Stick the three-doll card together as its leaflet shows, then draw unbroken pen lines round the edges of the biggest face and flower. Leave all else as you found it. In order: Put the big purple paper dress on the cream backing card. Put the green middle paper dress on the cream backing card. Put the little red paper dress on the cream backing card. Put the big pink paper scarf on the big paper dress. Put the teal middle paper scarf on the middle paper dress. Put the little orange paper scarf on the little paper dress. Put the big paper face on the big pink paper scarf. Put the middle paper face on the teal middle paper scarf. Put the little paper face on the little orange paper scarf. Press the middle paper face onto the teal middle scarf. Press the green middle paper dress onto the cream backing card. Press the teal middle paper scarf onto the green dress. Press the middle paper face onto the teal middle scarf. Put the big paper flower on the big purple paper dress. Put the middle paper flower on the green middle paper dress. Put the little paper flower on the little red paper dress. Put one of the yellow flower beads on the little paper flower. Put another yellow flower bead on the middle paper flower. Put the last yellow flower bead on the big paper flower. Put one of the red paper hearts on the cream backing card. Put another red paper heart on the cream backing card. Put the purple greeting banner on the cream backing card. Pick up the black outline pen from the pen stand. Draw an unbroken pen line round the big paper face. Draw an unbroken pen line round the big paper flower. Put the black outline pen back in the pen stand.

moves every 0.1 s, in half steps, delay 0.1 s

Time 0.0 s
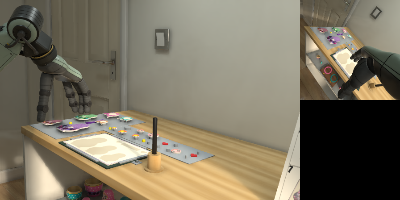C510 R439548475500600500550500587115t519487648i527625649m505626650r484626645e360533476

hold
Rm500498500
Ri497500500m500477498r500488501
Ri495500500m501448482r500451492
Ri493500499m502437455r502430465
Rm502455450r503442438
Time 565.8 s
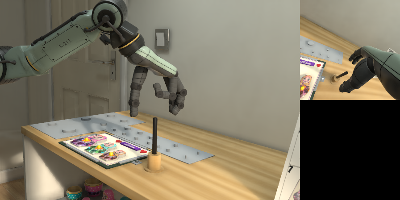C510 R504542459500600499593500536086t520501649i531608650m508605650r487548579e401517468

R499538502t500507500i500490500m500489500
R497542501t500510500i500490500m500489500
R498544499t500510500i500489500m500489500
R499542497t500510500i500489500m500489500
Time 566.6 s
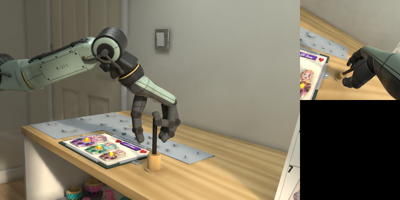C510 R503560459500600499593500536038t520524649i531582650m508581650r487548579e397522469

R500520500t500503500i500498500m500499500
R500514500t500505499i500495499m500497499
R499512502t500502500i500499500m500499500
R501510503t500502500
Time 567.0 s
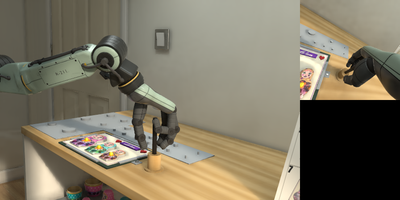C510 R503564459500600499593500536028t520530649i531578650m508578649r487548579e396523469

R502506501t500508498i500497499m500497499r500500499
R500504500t500503500i500501500m500501500r500500501
Ri500501500r500500501
hold
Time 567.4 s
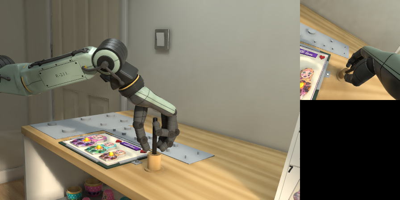C510 R504565459501600499593500536026t520534649i531578650m508579650r487548580e396523469

R500500500
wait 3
Rt500504500i500497500m500497500
Rt500506500i500496500m500495500
Ri500495500m500495500
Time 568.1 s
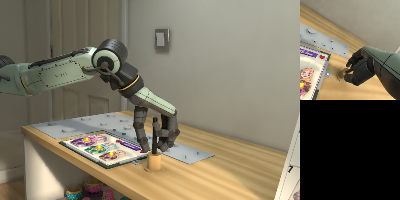C510 R504565459501600499593500536020t520537649i531576650m508576650r487548580e396523469

Rt500505500i500495500m500495500
Rt500505500i500495500m500495500
Rt500505500i500495500m500495500
Rt500505500i500495500m500495500
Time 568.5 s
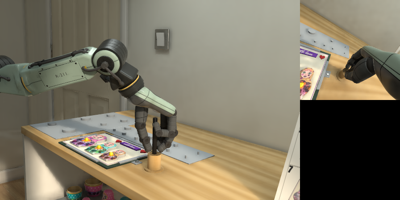C510 R504565459501600499593500536008t520543649i531570650m508570650r487548580e396523469

Rt500505500i500495500m500495500
Rt500503500i500495500m500498500
Ri500499499
Rt500510497i499497499m500496498r500500498
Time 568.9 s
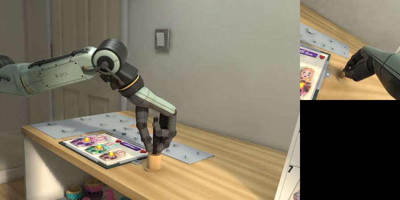C510 R504565459501600499593500536003t520545650i531566650m508568650r487548580e396523469

Rt501517493i498494497m499492496r500500496
Rt502521491i498491496m499489494
Rt501519493i498490496r500500496
Rt501516494i498491497m500492496r500500497
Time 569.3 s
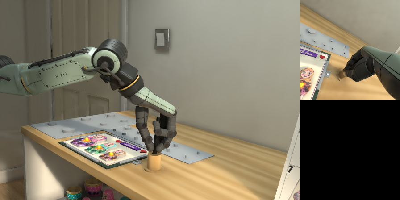C510 R504565459501600499593500536000t520548648i531566650m508566649r487548576e396523469

Rt501513496i498493498m500493497r500500497
Rr500501497
Rm499493497r500501497
Rr500501497
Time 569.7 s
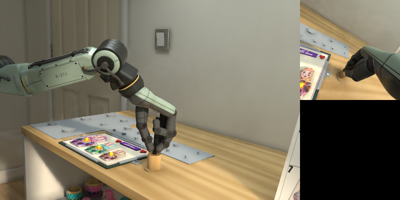C510 R504565459501600499593500536000t520548648i530566650m508567650r487549571e396523469

hold
Rr500501497
hold
hold
